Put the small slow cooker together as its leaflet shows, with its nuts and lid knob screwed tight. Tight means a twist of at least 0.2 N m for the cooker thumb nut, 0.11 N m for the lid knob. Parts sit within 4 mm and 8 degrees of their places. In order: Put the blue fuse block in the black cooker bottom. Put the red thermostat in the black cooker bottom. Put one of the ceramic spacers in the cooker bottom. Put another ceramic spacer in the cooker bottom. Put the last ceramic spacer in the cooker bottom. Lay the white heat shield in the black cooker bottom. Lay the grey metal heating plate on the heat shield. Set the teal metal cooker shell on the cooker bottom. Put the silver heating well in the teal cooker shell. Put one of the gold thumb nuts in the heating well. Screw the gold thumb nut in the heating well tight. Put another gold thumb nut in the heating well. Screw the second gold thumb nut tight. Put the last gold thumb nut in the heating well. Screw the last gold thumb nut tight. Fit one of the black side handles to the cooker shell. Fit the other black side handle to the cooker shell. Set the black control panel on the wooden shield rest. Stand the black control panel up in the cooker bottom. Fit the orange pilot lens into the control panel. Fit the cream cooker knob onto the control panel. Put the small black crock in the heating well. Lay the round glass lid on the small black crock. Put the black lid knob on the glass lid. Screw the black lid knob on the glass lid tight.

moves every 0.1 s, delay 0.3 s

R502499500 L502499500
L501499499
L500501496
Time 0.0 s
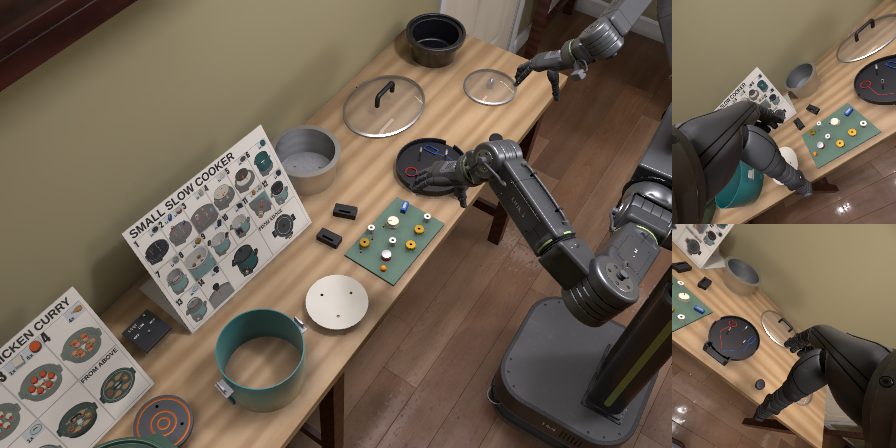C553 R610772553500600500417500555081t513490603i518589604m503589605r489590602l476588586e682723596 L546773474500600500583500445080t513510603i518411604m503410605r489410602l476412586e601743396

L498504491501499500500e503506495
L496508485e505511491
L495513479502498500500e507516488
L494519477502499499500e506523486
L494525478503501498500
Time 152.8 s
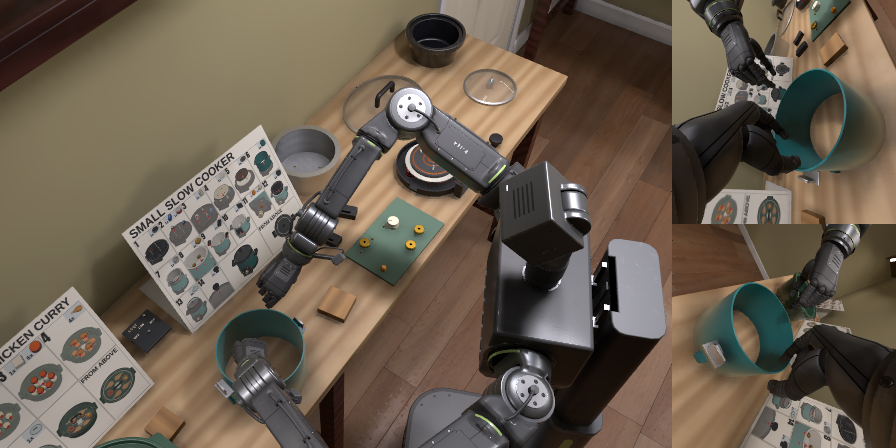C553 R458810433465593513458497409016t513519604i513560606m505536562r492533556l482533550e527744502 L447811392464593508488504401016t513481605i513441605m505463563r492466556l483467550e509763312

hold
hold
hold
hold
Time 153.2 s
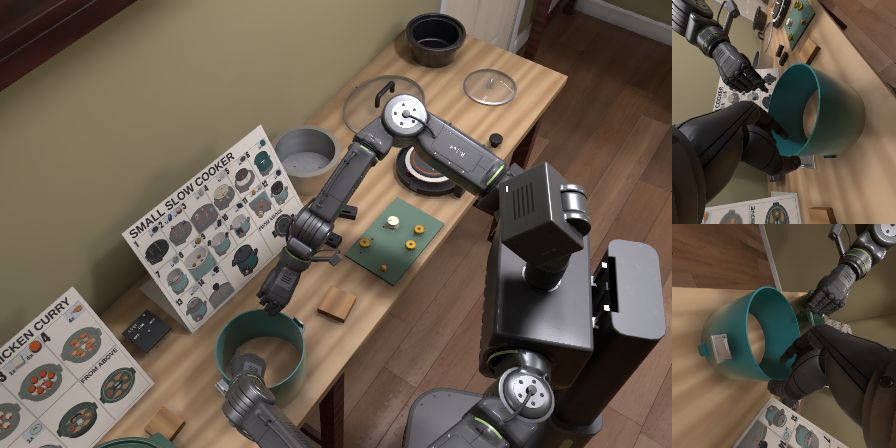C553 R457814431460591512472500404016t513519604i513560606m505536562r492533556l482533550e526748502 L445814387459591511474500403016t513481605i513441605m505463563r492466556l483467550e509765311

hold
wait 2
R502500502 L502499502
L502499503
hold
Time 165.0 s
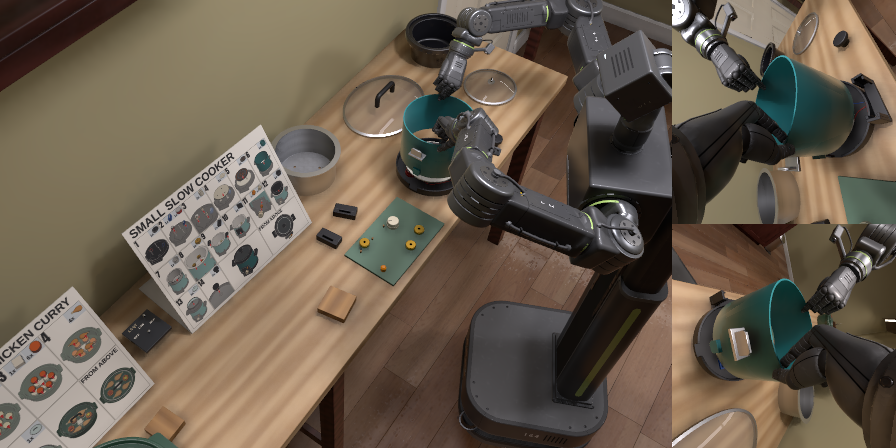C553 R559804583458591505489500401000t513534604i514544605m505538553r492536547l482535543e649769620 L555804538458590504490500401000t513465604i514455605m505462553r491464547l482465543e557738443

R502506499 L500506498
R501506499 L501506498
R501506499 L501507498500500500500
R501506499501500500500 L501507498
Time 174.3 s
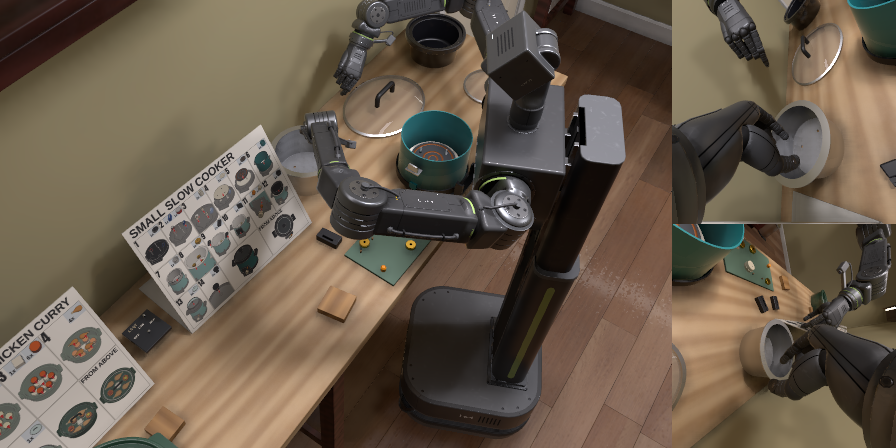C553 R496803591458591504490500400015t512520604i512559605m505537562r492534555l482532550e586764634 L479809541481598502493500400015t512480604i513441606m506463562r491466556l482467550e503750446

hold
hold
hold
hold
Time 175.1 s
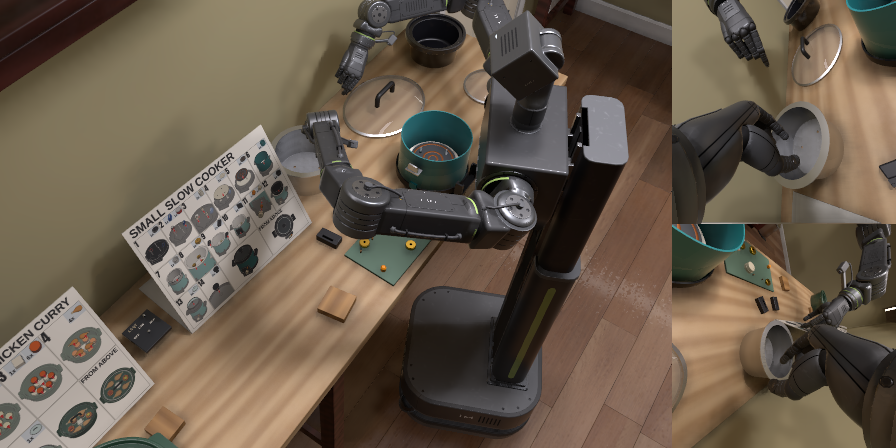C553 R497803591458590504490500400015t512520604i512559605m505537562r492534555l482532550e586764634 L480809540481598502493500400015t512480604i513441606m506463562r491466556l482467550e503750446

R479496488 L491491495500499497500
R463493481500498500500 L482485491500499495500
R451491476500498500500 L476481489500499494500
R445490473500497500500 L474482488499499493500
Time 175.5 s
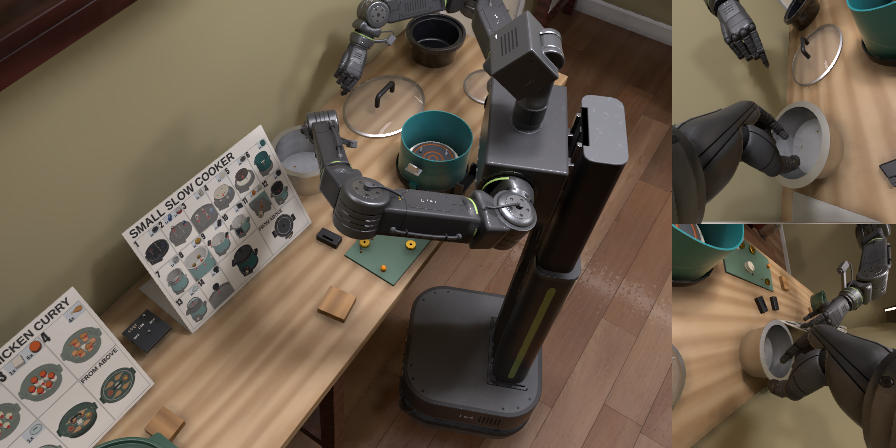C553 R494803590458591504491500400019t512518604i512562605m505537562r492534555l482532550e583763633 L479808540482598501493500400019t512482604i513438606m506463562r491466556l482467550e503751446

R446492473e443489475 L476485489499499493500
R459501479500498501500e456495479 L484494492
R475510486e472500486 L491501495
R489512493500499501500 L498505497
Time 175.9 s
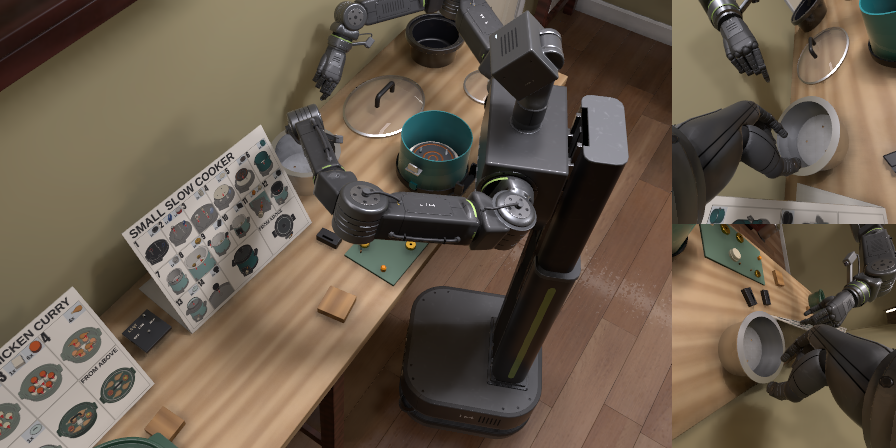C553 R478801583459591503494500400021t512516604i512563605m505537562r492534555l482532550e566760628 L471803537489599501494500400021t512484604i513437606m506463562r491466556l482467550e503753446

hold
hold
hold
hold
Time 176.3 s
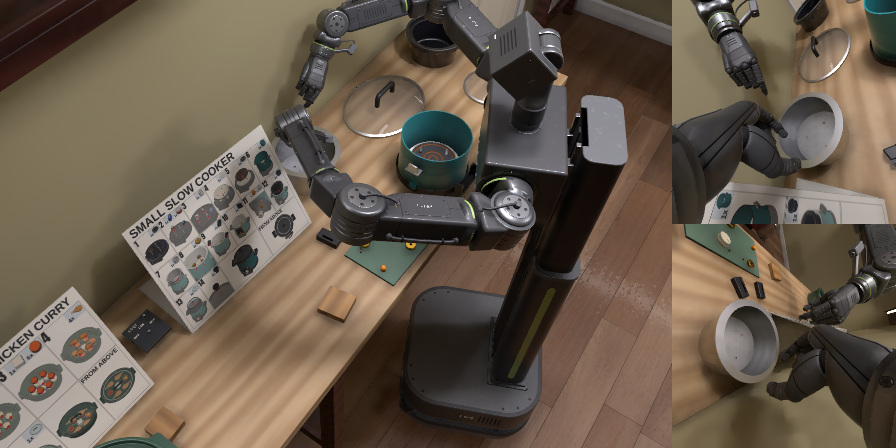C553 R472804579458591502495500400021t512516604i512563605m505537562r492534555l482532550e559760624 L469803536491600500494500400021t512484604i513437606m506463562r491466556l482467550e502755446

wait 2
R501511498 L501511499
R501524498 L501524499
R501541498500501500500 L500542499e496520503
R501551498 L500552499e496525503
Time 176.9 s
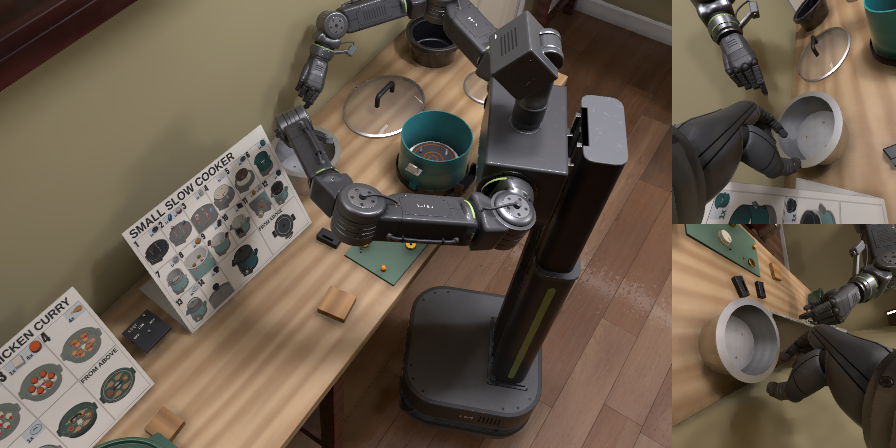C553 R471804579458591502495500400021t512516604i512563605m505537562r492534555l482532550e559760624 L469804536491600500495500400021t512484604i513437606m506463562r491466556l482467550e502755446

R501551498 L501551499501500500500e496526503
R501544498 L502544498e497523502
R502533499 L502533498
R502524499 L502524498
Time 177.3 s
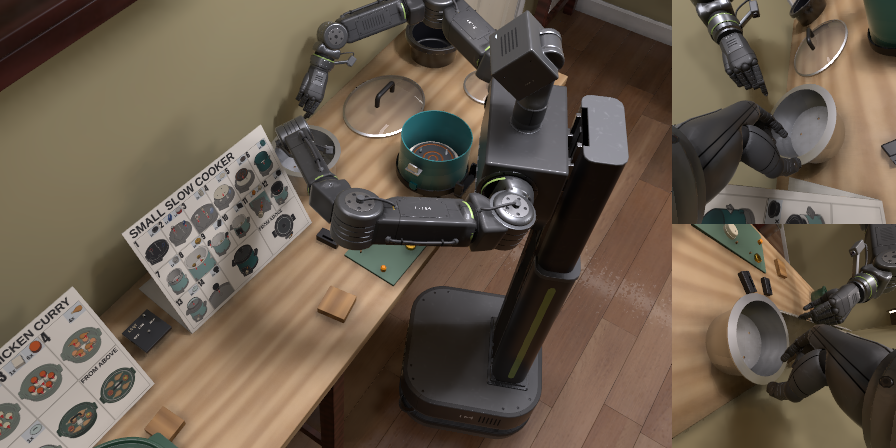C553 R471816579458591502494500400021t512516604i512563605m505537562r492534555l482532550e558766624 L468816536491600500495500400021t512484604i513437606m506463562r491466556l482467550e501762447

R502515499 L501515499
hold
R501502499
hold
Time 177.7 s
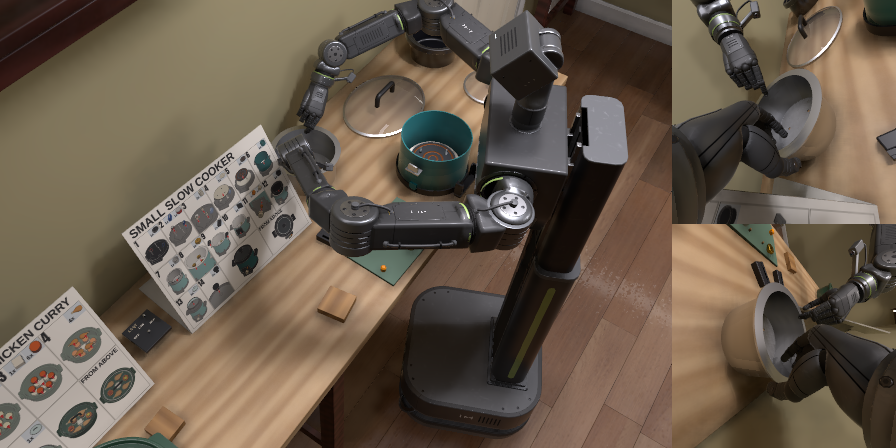C553 R471827579458591502494500400021t512516604i512563605m505537562r492534555l482532550e557770624 L469827536491600501495500400021t512484604i513437606m506463562r491466556l482467550e500766447

hold
Rt500503500i500497500 Lt500497500i500503500
Rt500505500i500495500 Lt500495500i500506500
hold
Rt500504500i500495500 Lt500496500i500506500
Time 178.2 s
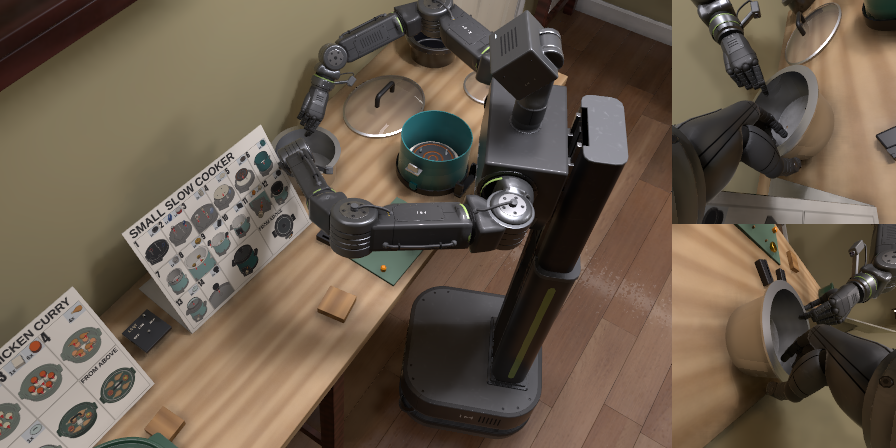C553 R471829579458591502494500400020t512517604i512562605m505537562r492534555l482532550e557770624 L469829536491600501495500400020t512483604i513438606m506463562r491466556l482467550e500767447

Rt500503500i500495500 Lt500497500i500506500
Rt500503500i500495500 Lt500497500i500506500
Rt500504500i500495500 Lt500497500i500506500
Ri501495500 Lt500497500i501506500
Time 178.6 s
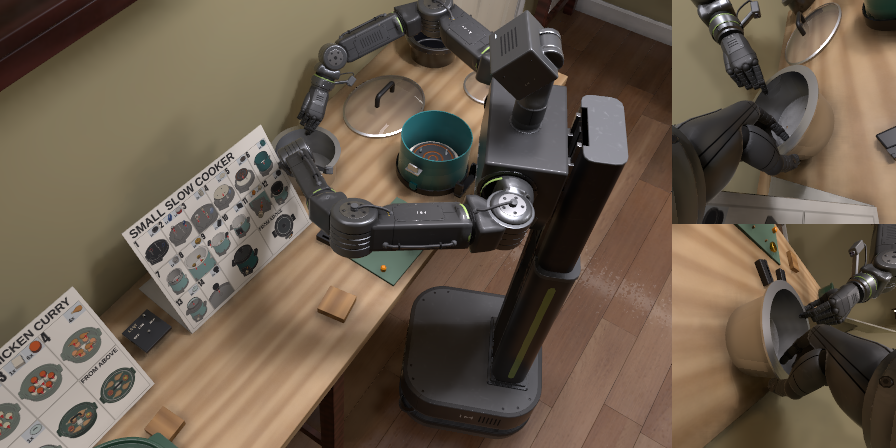C553 R471829579458591502494500400012t513522604i512556605m505537562r492534555l482532550e557770624 L468829536491600501495500400011t513478604i513445606m506463562r491466556l482467550e500767447

Rt500504500i501495500 Lt500496500i500501499
Rt500504500i501495500 Lt500496500i500500499
Rt500501500i500499500 Lt500501500i500504499
Rt501505499i501494498 Lt501495499i502511498r500500499
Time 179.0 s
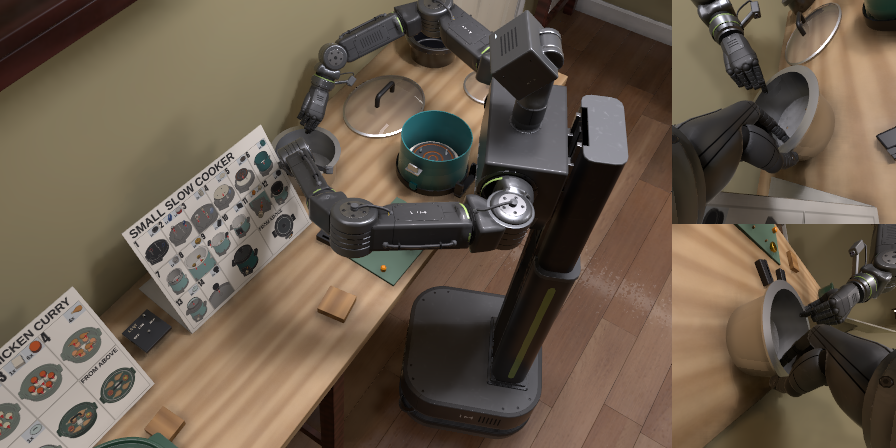C553 R471829579458591502494500400006t513525604i513551606m505537562r492534555l482532550e557770624 L469828536491600501495500400006t513475604i513449606m506463562r491466556l482467550e500767447

Rt501511496i501489495m500500497r500500497l500501498 Lt501490497i503516495m500500497r500500497l500500498
Rt501515495i502485494l501500498 Lt501485495i503518493
Rl501500498
Ri503485495m500500497r500500498l501500498 Lt502485495i503516494m500500497r500500498l501500498
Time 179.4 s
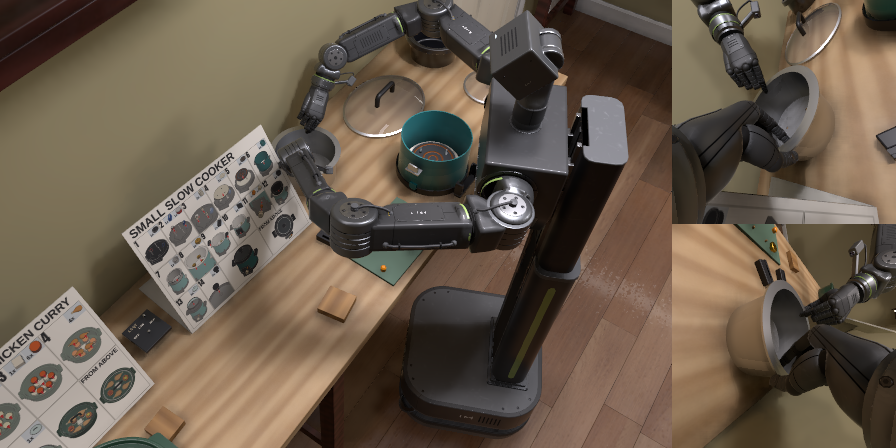C553 R471829579458591502494500400004t513527604i513550605m505537562r492534555l482533549e557770624 L468828536491600501495500400004t513474604i514451606m506463562r492466555l482467549e500767447

Rr500500498l500500498 Lr500500498
R501497499m500500497r500500498l500500498 L501497498m500500497r500500498l501499498
R501490499m500500497r500500498l500500498 L502490499t500488496i500515494m500500497r500500498l500500498
R502481499 L502481499t500486495i500516493r500500498l500500498
R503467499t502513496i501485494m500500498r500500498l500501498e504483501 L502467499i501517493m500500498r500500498l500500498
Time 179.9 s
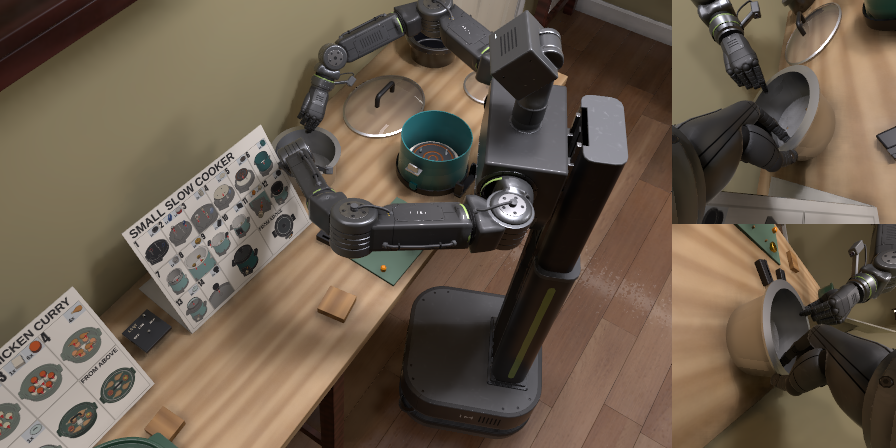C553 R471828579458591502494500400003t512527604i515549606m505537557r492534551l483533546e557770624 L468828536491600501495501400003t514473604i516452606m506463557r492466552l483467546e500767447

R505456500501501500500 L504457499500501500500t502488496i502514495m500500498r500499498
R508448500501502500500m500501498r500501498 L506448500500502500500t502487496i501515494l500499499e503476500
R510444500 L507443500t502486495i501517493m500499499r500499499e504473501
R512441500500503500500 L508441501500503500500r500499499e505472502
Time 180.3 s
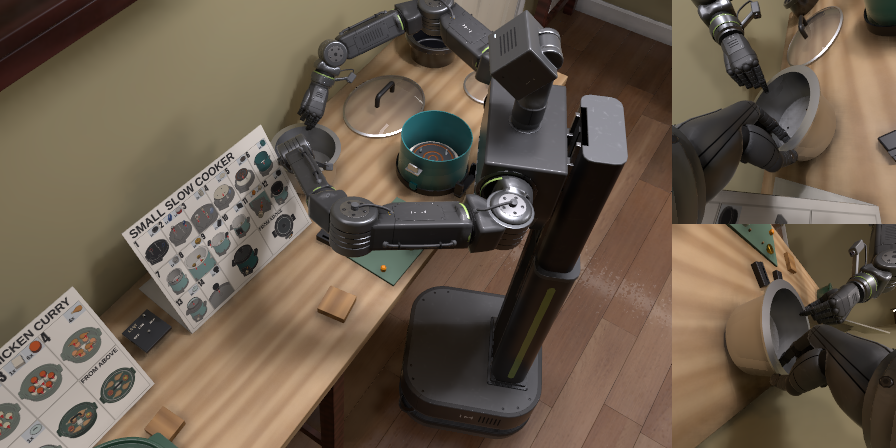C553 R472822579458591502494500400003t513527604i514549606m506537554r492534549l482533544e558766625 L468822536491600501495501400003t513473604i516452606m506463554r492466549l482467544e501763446

R512441501 L508441501l500499499
R511445500500502500500t502514495r499501499l500501500 L508445501500503499500t500486496i499518493
R510451500500502500500 L507451500
R508461500 L506461500499502500500r499499499
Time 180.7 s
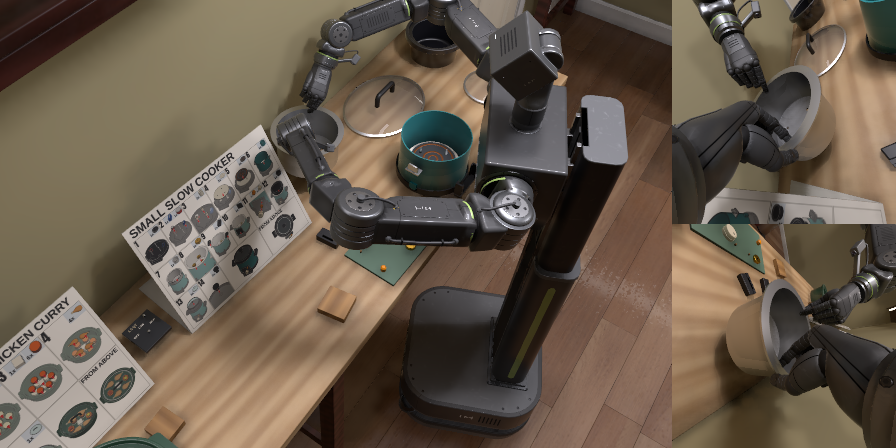C553 R475803580458591504491500400004t513527604i514549605m506538553r492535548l482534543e563759626 L471803537491600501492501400004t515473604i518451606m506462553r492465548l482465543e502754446

R506470500500502500500 L504471500t503485495i503516493
R504482499 L503482499
R503490499
hold
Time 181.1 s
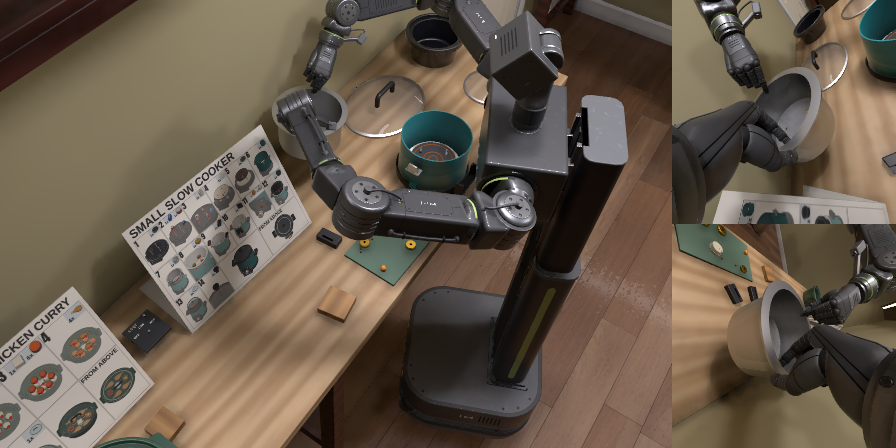C553 R477791580458591504490500401004t513527604i514549606m506538553r491536547l482535543e565755626 L472790537492600501490500401004t512474604i513452606m506462553r491464547l482465542e504749447

hold
hold
hold
B494499500
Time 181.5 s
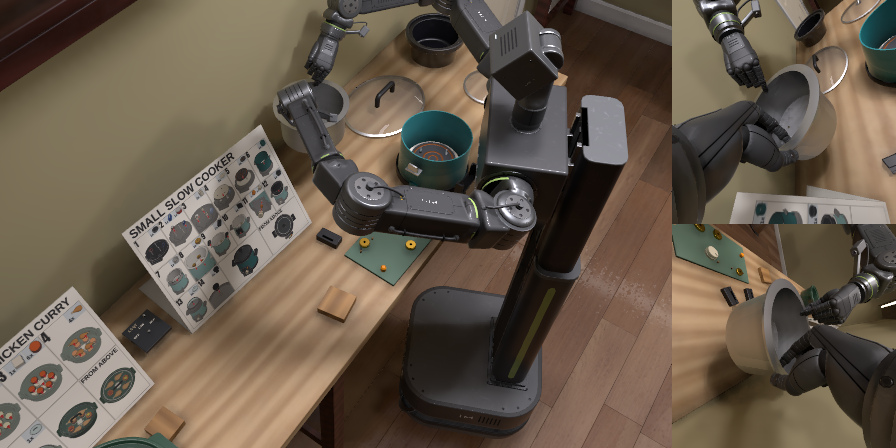C553 R478788580458591505489500401004t513527604i514549606m506538553r491536547l482535543e565755626 L472787537492600501490500401004t514473604i515452606m506462553r491464547l482465542e504748447

B484497500
R504497499500500500500 B473494500
B463492500
B453490500
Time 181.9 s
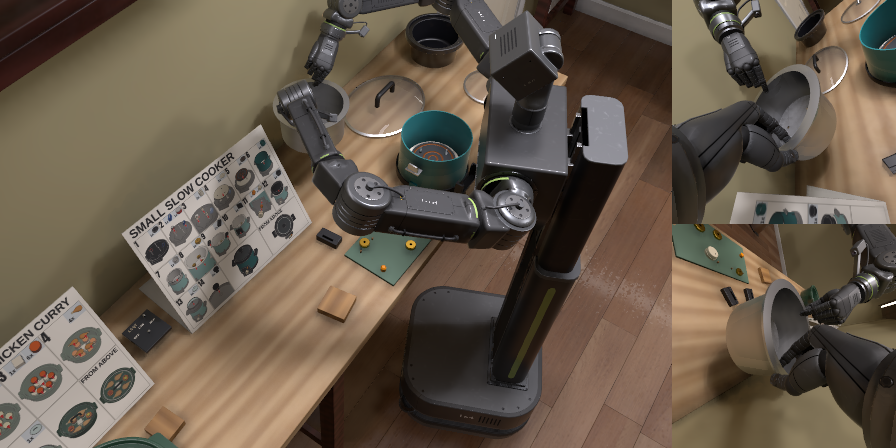C553 R478788580458591505489500401004t513527604i514549606m506538553r491536547l482535543e568755626 L473788537492600501490500401004t514474604i515452606m506462553r491464547l482465542e507748447

B445488500
R501499499 B439487500
B435487501
B433486501
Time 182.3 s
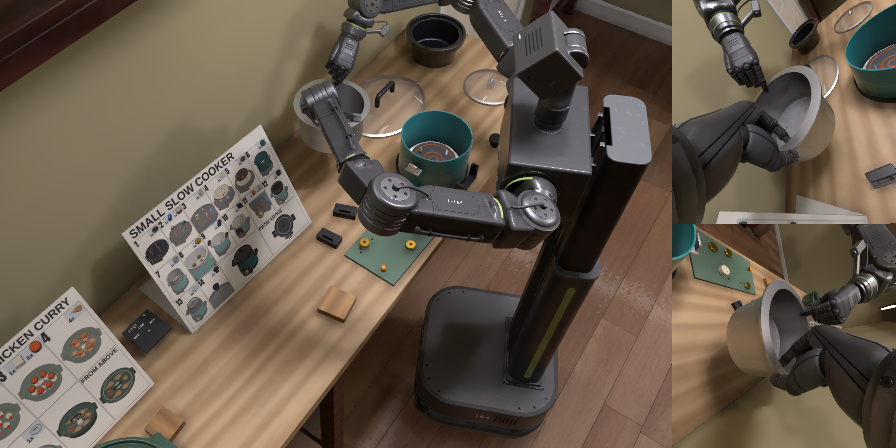C553 R497787580458591505489500401004t513527604i514549606m506538553r491536547l482535543e588754627 L491787537492600501490500401004t514473604i515452606m506462553r491464547l482465542e526748447

Lt503485495 B433486500
B436487500
B440488500
B446488500
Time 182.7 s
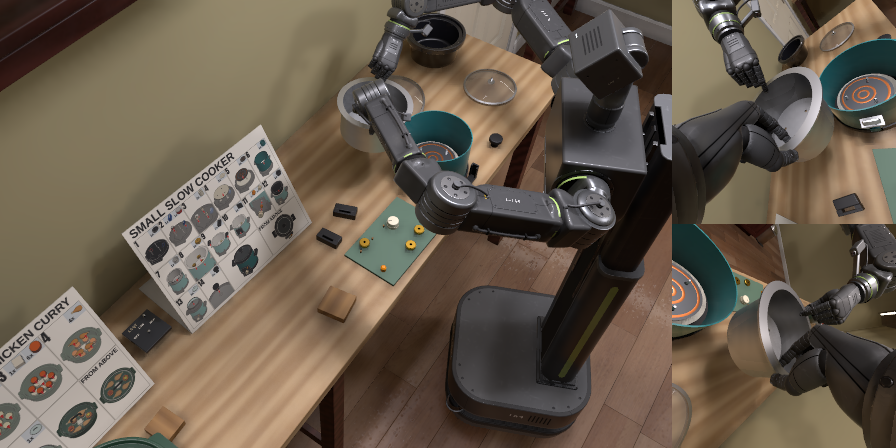C553 R524787580458591504489500401004t513527604i514549606m506538553r491536547l482535543e616755627 L519787538492600501490500401004t514473604i515452606m506462553r491464547l482465542e554748448

B454490500
B463492500
B474495500
B485497500
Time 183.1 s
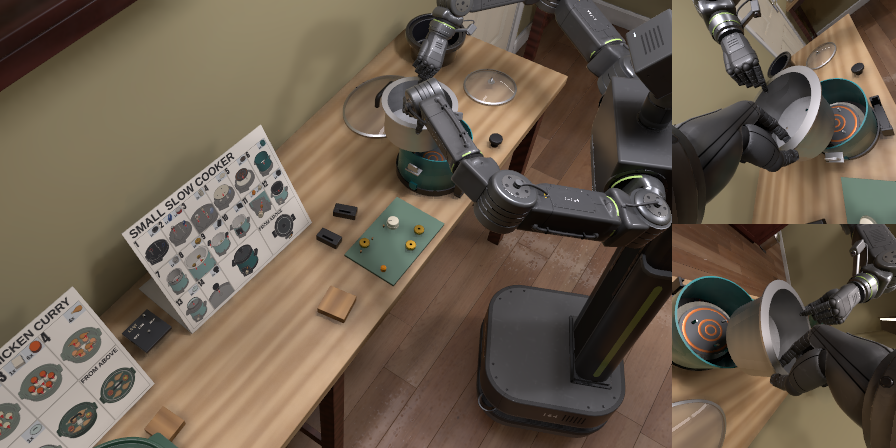C553 R550787581458591504489500401004t513527604i514549606m506538553r491536547l482535543e639755627 L545787538491600501490500401004t514473604i515452606m506462553r491464547l482465542e578748448

hold
hold
hold
hold
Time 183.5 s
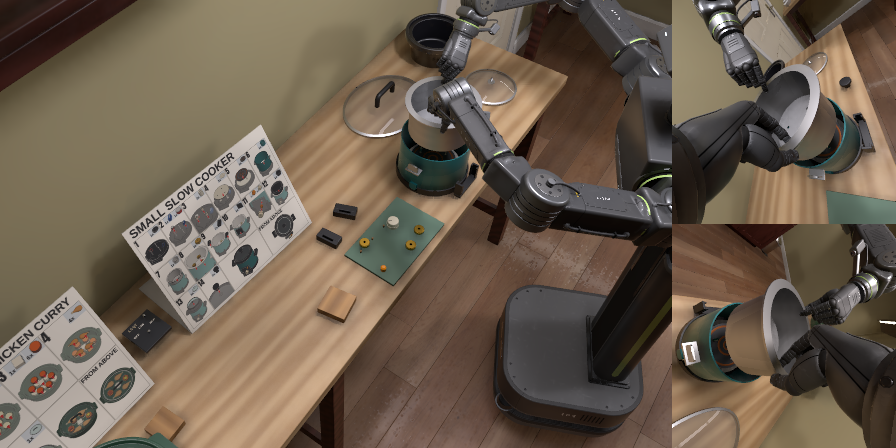C553 R560787581458591504489500401004t513527604i514549606m506538553r491536547l482535543e646755627 L555787538491600501490500401004t514473604i515452606m506462553r491464547l482465542e586749449

hold
hold
hold
hold
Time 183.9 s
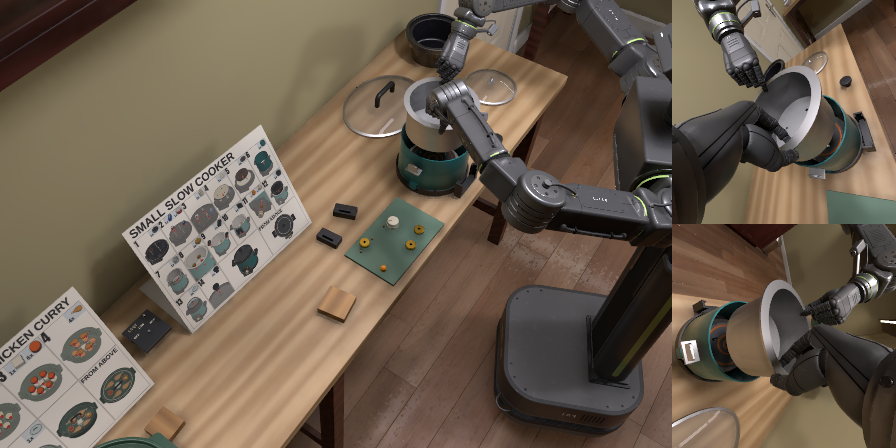C553 R559788581458591504489500401004t513527604i514549606m506538553r491536547l482535543e647755628 L554788538492600501490500401004t514473604i515452606m506462553r491464547l482465542e585748448

R499504499 L499504499t504485495
R500508500 L499508500
R500510500 L500510500
R501510500 L500510500
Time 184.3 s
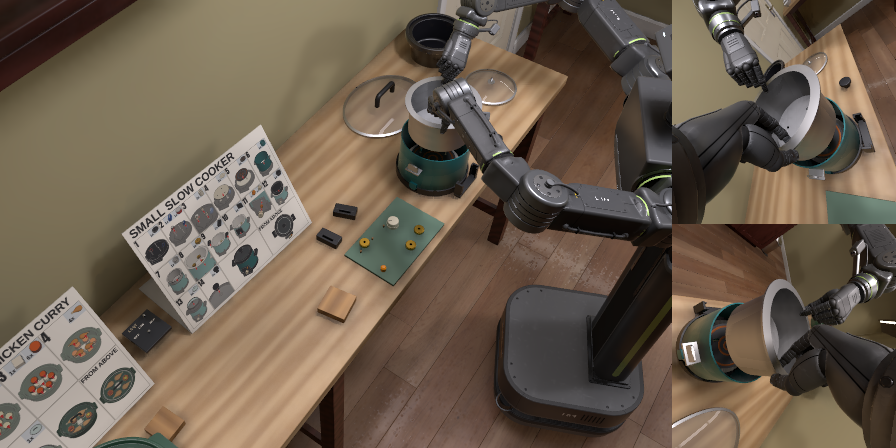C553 R559788581458591504489500401004t513527604i514549606m506538553r491536547l482535543e647755628 L554787538492600501490500401004t514473604i515452606m506462553r491464547l482465542e585748448

L501507499
hold
hold
hold
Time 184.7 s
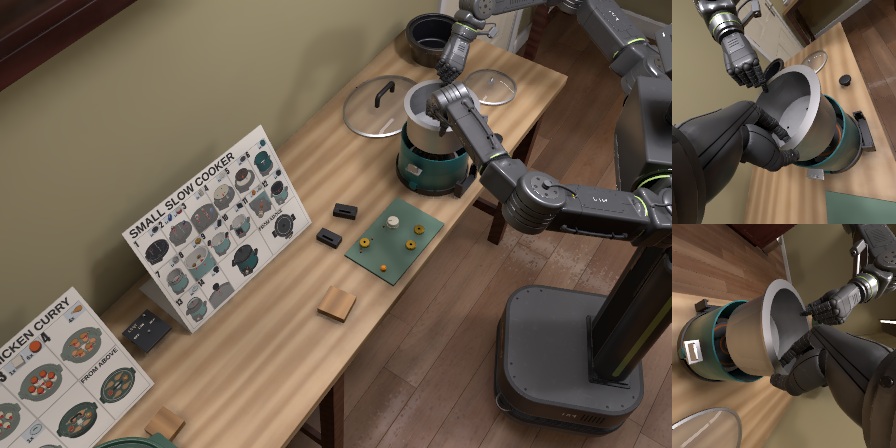C553 R559791581458591504489500401004t513527604i514549605m506538553r491536547l482535543e646756628 L553791539492600501490500401004t515474604i515452606m506462553r491464547l482465542e585750449

hold
hold
R501504499500501498500 L500504499500501498500
R502510499500502496500 L499511499500502496500
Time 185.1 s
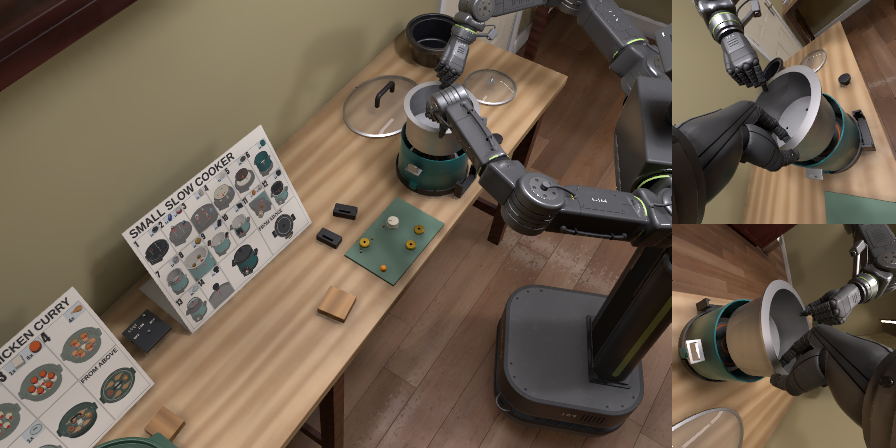C553 R559792581458591504489500401004t513527604i514549606m506538553r491536547l482535543e646756628 L553791539492600501490500401004t515474604i515452606m506462553r491464547l482465542e585750448

R502520499 L499521499500502496500
R502528499 L499530499
R501534499500501499500 L500534499e496517502
R502535499 L501536499e497515501
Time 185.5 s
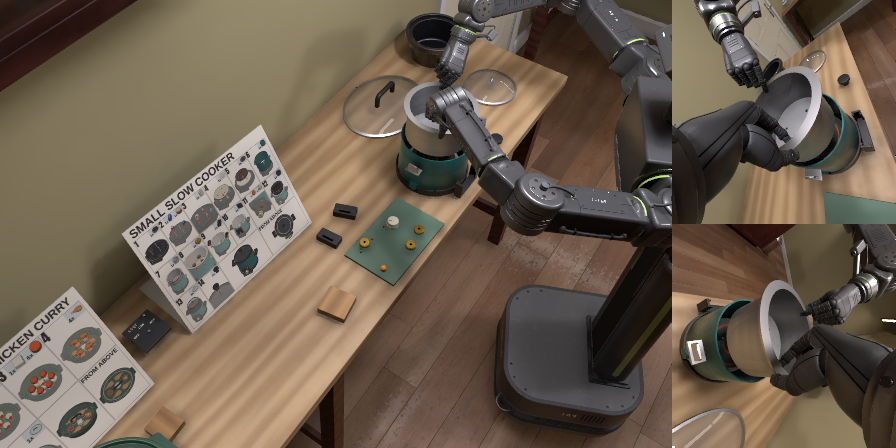C553 R559794581460592505488500401004t513527604i514549606m506538553r491536547l482535543e646757628 L553793539494600501489500401004t515474604i515452606m506462553r491464547l482465542e584753449

R502531499 L502532499
R502526499 L502526498
R502516499 L502516498
L501508498
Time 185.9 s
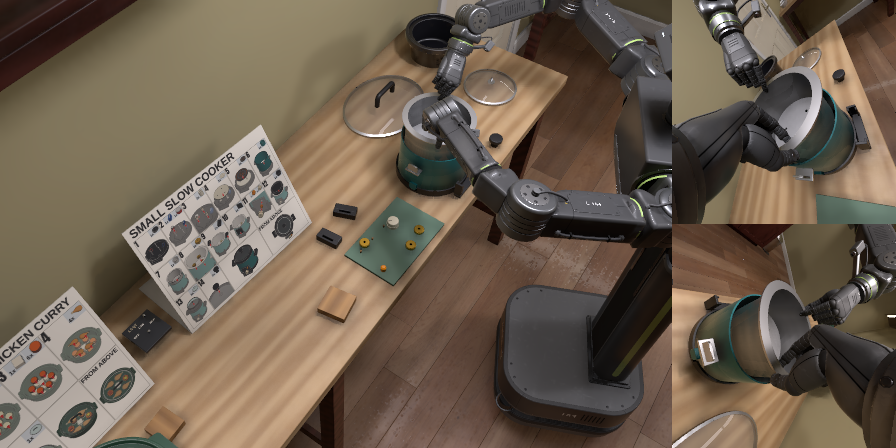C553 R559804582462592505487500401004t513527604i514549605m506538553r491536547l482535543e646761628 L553804539496600501488500401004t515474604i515452606m506462553r491464547l482465542e583758449

R501502499
hold
hold
hold
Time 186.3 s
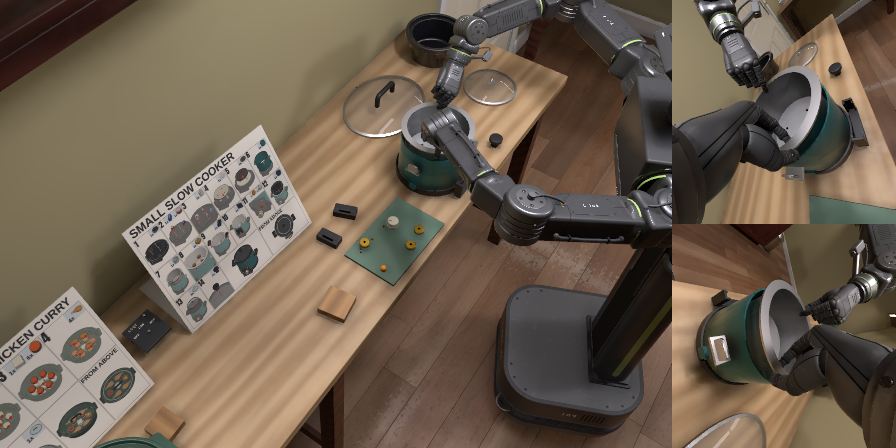C553 R559810582462592505487500401004t513527604i514549606m506538553r491536547l482535543e645763629 L553810539495600501488500401004t515474604i515452606m506462553r491464547l482465542e583760449

R501499499t503513496e497496498 L501500499
R501501499501500499500 L501502499500500499500
R501503499 L502505499
R501505499 L502506498
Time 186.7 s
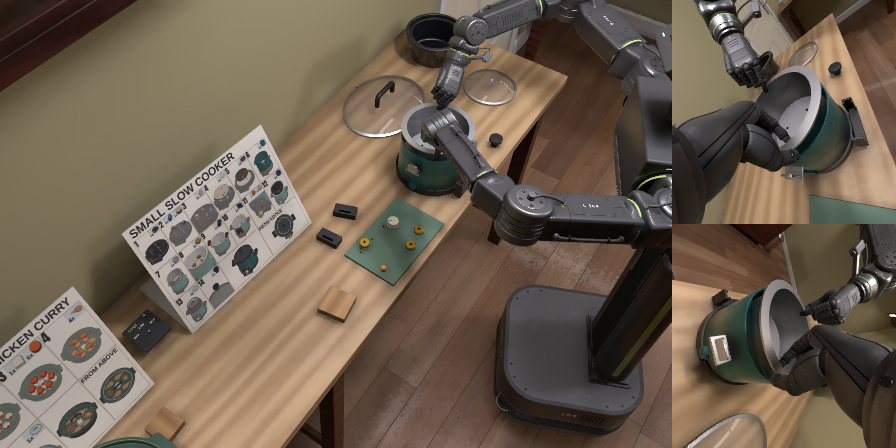C553 R559810582462592505487500401004t513527604i514549606m506538553r491536547l482535543e645763629 L553810539495600501488500401004t515474604i515452606m506462553r491464547l482465542e583760449

R501506499 L501507498
R501506499 L501507498
R502507499 L501506499
R502507499 L501506499
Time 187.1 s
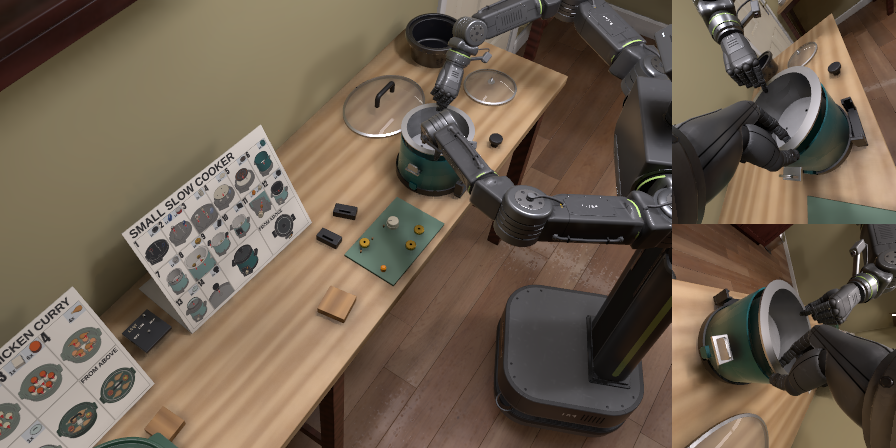C553 R559811582463593505487501401004t514527604i514549606m506538553r491536547l482535543e645762628 L553812539496600501488501401004t515474604i515452606m506462553r491464547l482465542e582761449

R502506499 L501506499
R501506499 L501507498
R501506499 L501507498
R501507499 L502507498
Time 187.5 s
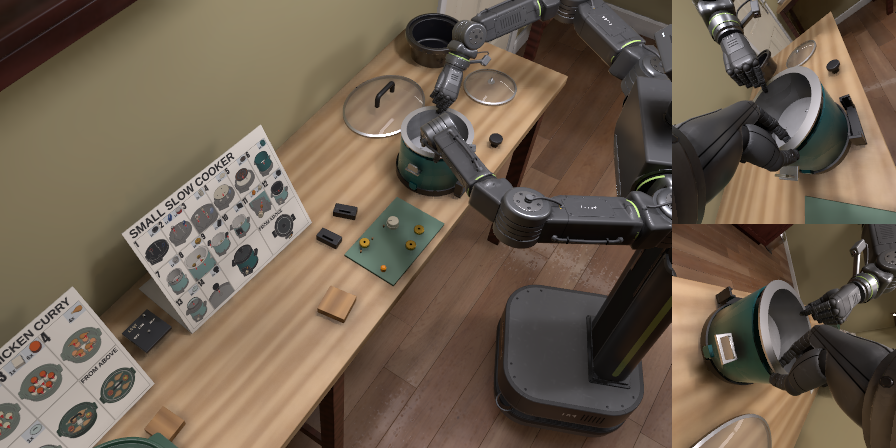C553 R559814582463593506487501401004t514527604i514549606m506538553r491536547l482535543e645763628 L553814539496600501488501401004t515474604i515452606m506462553r491464547l482465542e582763450

R501505499 L502505498
hold
R502501499 L501501498
R501499499 L501499499
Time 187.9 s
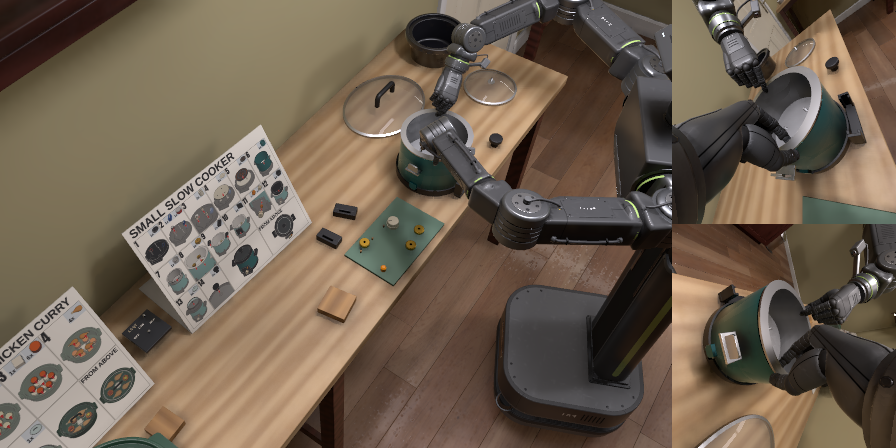C553 R559817582463593505487501401004t514527604i514549605m506538553r491536547l482535543e644764628 L553817539496600501488501401004t515474604i515452606m506462553r491464547l482465542e582764450

Rt500513496
hold
hold
hold
hold
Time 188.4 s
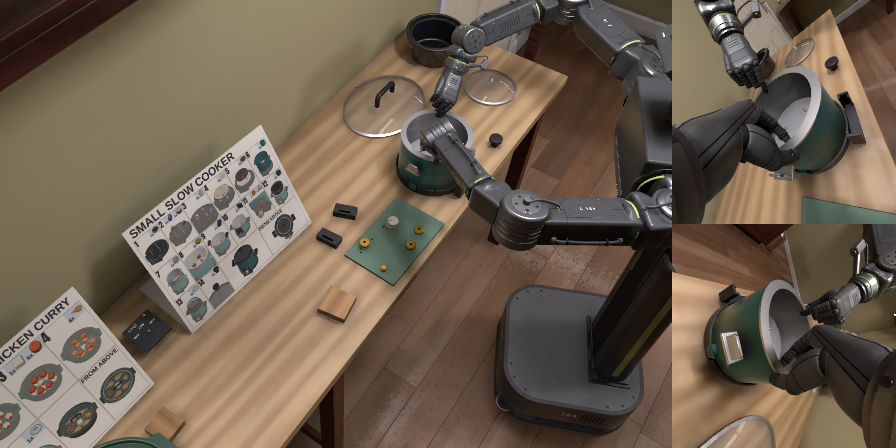C553 R559817582463593505487501401005t514526605i513549606m506538553r491536547l482535543e644764628 L553817539496600501488501401005t514474605i514452606m506462553r491464547l482465542e582764450

Rt499508498i501491497 Lt501491498i500510497
Rt500501500i500498500 Lt500498500i500502500
Rt500499500i500501500 Lt500501500i500499500
Rt500499500i500501500 Lt501501500i501499500
Rt500498499i500502499 Lt501502499i501498499
Rt500498500i500502500 Lt500502499i500498499
Rt500493500i500509500m500499502r500500501l500500501 Lt499507499i499490499m500501503r500501502l500501502
Rt499489500i499513500m500499503r500497503l501498503 Lt498508500i498488500m500500505r500501503
Rt499491500m500499506r500498505l500498505 Lt498505500i498491500m500500505r501503504l501502505
Rm500499506r500499503l500499503 Lm500500505r500501505l500500503
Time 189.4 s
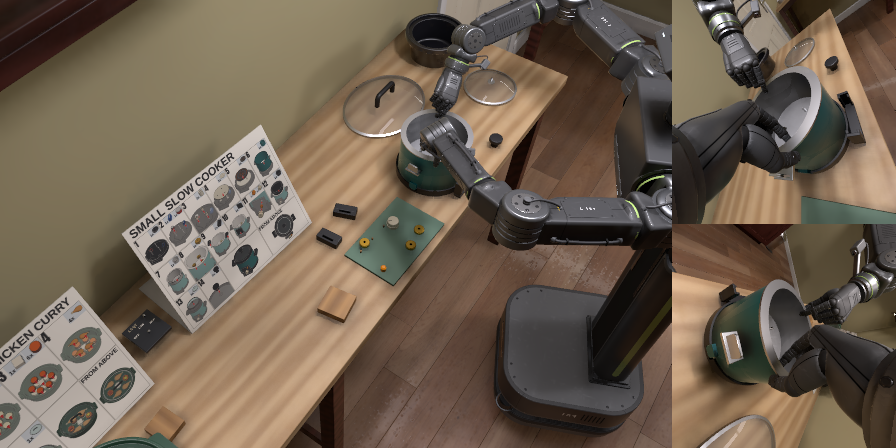C553 R559817582463593506487501401009t514524604i513552605m506538553r491536547l482535543e644764628 L553817539496600501488500401009t515477604i515449605m506462553r491464547l482465542e582764450

Rt499498500m500500505r500500502 Lm500501504l500500502
Rm500500504r500500502l500500501 Lm500501503r500499503l500500501
Lr500500502l500500501
Rr500500502 Lm500500501r500500502l500500501
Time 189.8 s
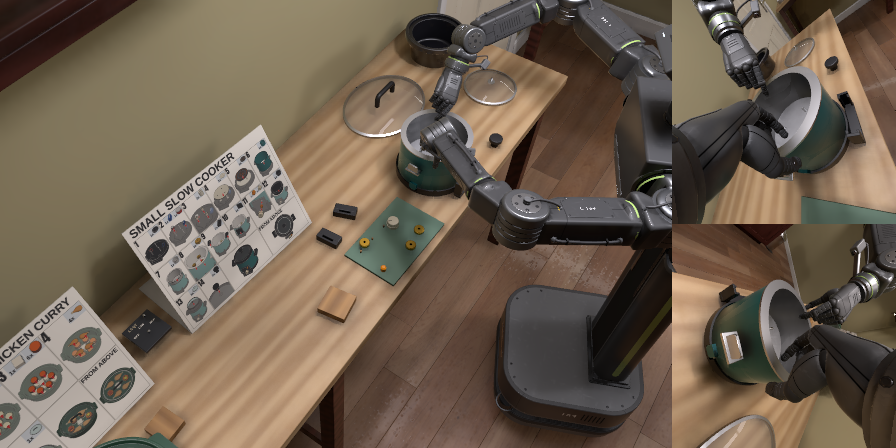C553 R559817582463593506487501401024t513514604i512565605m506536560r491534552l482533547e644764628 L553817539496600501488500401020t513483604i513438605m506463560r491466553l482466547e582764450

Rr500500502l501500501 Ll500500501
Rl501500501 Ll501500501
Rl501500501
Rr500500501l500500501 Ll500500501
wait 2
R501494498 L501496498
R500483495500501500500 L500486498500499500500
R498473486500504500500 L499475494501496500500
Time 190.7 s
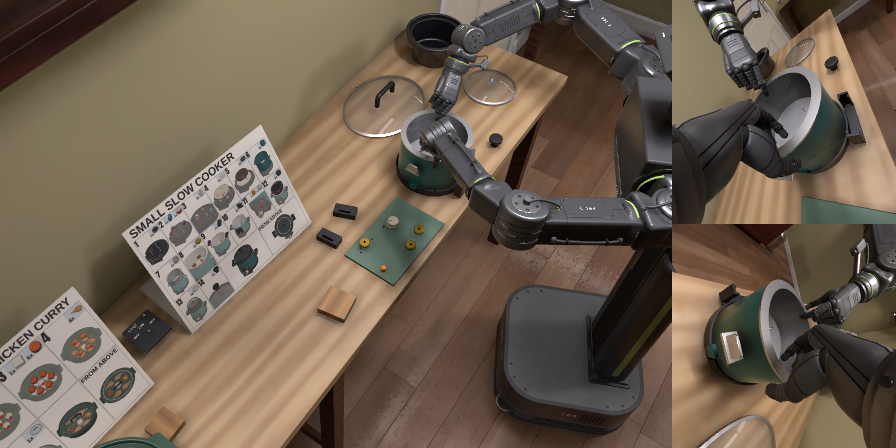C553 R559817582463593506487501401024t513514604i512565605m506536562r491534556l482533550e644764628 L553817539496600501488500401020t513483604i513438605m506463562r491466555l481466549e582764450

R494471468499511499500 L497466485501491500500
R491476451499517498500e478473483 L495462475500486499500
R488484439498522498500e471468476 L493463465500482499500
R486491435498524498500e466463468 L491466459500480499500
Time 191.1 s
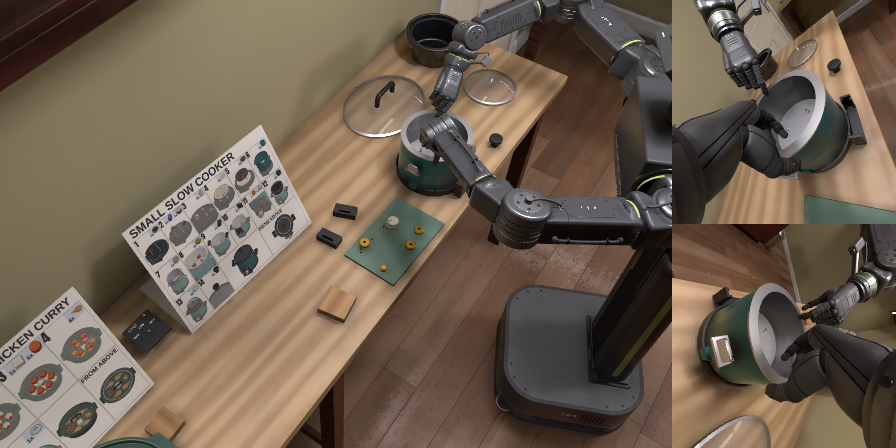C553 R558811579463593507483501401024t513514604i512565605m506536562r491534556l482533550e643762627 L552811538496600501491501400020t513483604i513438605m506463562r491466555l481466549e583761448

R485496435498525498500 L489470455500479499500
R486499436497525498500 L489471454500479499500e516478464
R486502437498525499500 L488471453500479499500e518480465
R487504438498525499500 L488471452500479499500e519481467
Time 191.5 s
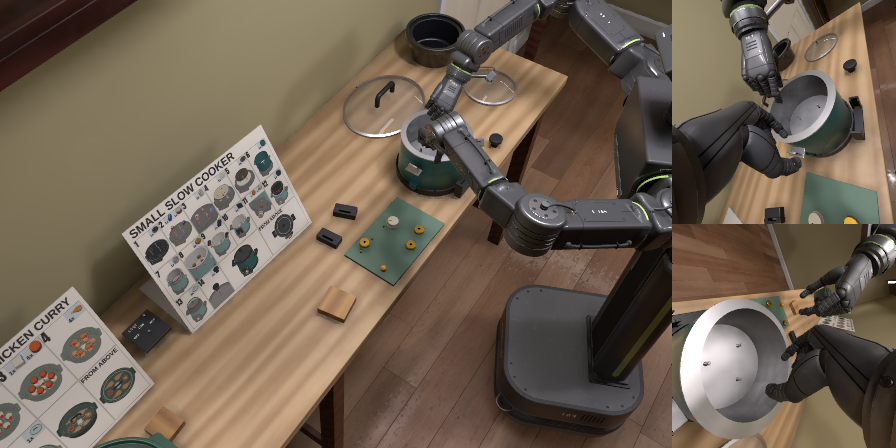C553 R554807560469594514459500409024t513514604i512565605m506536562r491534556l482533550e634751619 L550800526497600501512501401020t513483604i513438605m506463562r491466555l481466549e586753437

R488508438498525499500 L488470452500478499500
R489512439497525499500 L489470452500478499500
R490518439497525499500 L489470452500478499500
R492525441498524499500 L489470453500479499500
